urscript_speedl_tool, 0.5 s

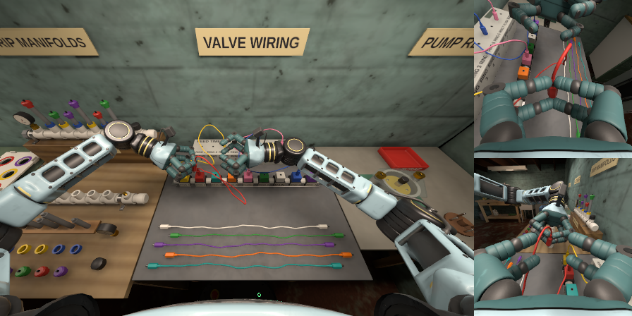R -55 347 317, -100 1 -5, -5 0 100, 38, tips 19 -27 112, 19 27 112, -19 27 111, -19 -27 112. L -125 395 302, 85 50 -13, 1 -26 -96, 1, tips 18 8 107, 19 -9 107, -19 -5 109, -19 5 109. Base. Head 0 49. Camera 589, 0 75 66, 100 0 0

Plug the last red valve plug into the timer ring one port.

speedl(in_tool([0.001, 0.002, 0.020, 0.00, 0.00, 0.00]), a=5) # right
rq_move(167) # right
set_thumb([0.000, 0.000, 0.000]) # right
set_index([0.000, 0.000, 0.000]) # right
set_middle([0.000, 0.000, 0.000]) # right
set_ring([0.000, 0.000, 0.000]) # right
speedl(in_tool([0.046, -0.009, -0.016, -0.25, 0.20, 0.55]), a=5) # left
rq_move(255) # left
set_thumb([0.000, 0.000, 0.000]) # left
set_index([0.000, 0.000, 0.000]) # left
set_middle([0.000, 0.000, 0.000]) # left
set_ring([0.000, 0.000, 0.000]) # left
set_base([0.000, 0.000, 0.000])
set_head([0.00, 0.00])
